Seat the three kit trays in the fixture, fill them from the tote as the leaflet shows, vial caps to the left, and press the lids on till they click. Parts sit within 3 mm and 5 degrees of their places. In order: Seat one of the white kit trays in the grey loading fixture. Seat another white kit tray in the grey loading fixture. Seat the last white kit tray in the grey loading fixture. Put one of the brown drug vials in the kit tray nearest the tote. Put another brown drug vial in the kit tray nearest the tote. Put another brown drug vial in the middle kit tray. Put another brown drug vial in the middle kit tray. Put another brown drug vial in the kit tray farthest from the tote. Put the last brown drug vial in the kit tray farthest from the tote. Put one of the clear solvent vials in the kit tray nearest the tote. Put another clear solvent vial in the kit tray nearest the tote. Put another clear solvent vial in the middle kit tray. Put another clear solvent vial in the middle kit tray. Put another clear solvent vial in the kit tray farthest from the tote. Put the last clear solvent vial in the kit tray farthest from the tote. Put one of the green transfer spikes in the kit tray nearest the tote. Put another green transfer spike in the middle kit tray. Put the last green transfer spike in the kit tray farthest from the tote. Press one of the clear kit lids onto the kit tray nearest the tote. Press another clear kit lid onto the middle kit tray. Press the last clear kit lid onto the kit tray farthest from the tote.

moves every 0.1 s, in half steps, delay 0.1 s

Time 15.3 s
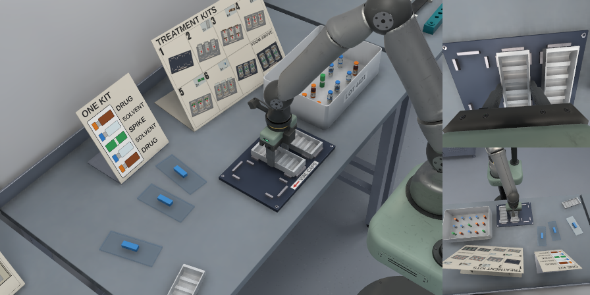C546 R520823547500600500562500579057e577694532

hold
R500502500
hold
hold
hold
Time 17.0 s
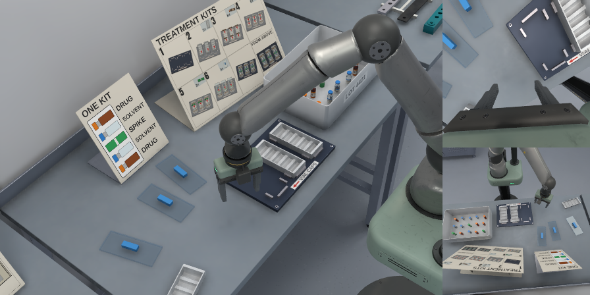C546 R492807499500600500596500529078e567696510

R431504390500548500500
R433504391500548500500
R434504389499546502500
R434506389499546502500
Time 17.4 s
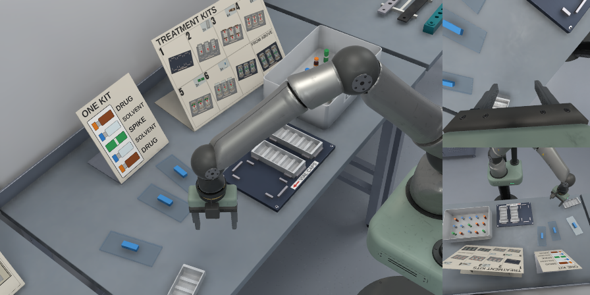C546 R477807475501600500600499493078e555705497

R433512391500542500500
R435518399502532501500
R446524413501522503500
R458528429499512502500
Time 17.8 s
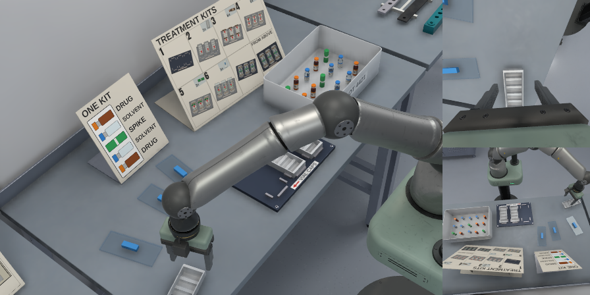C546 R463810451501600501594500465078e544720481

R471532456
R484532478
R493518492499500502500
hold
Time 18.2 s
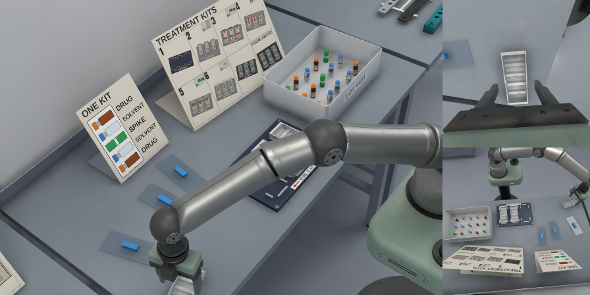C546 R457817443500600500592500462078e539733474

R500500500
hold
R500502500
R500516500
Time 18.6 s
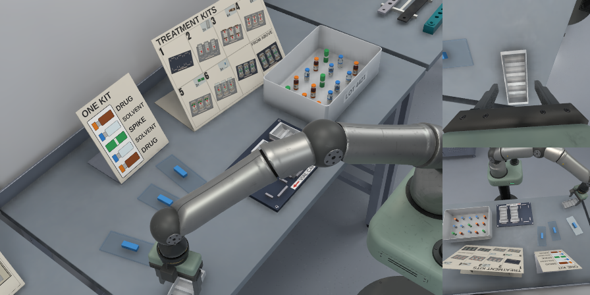C546 R457817443500600500592500462078e538734474

R499532502
R499538502
R500536500
R500526500
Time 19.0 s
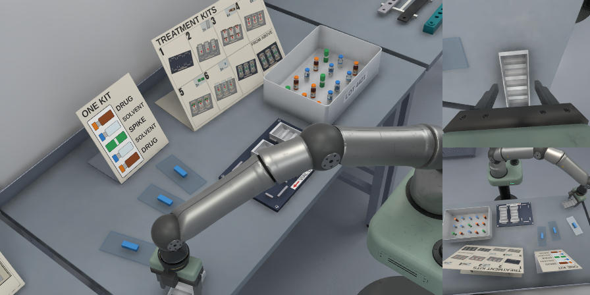C546 R457823443500600500592500462078e537736474

R500516500
hold
hold
R500500500500500500472
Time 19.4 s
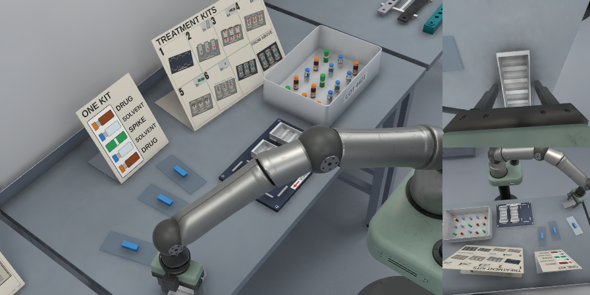C546 R457827443500600500592500462078e537738474

hold
R500502500
hold
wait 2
R506476510500500500504
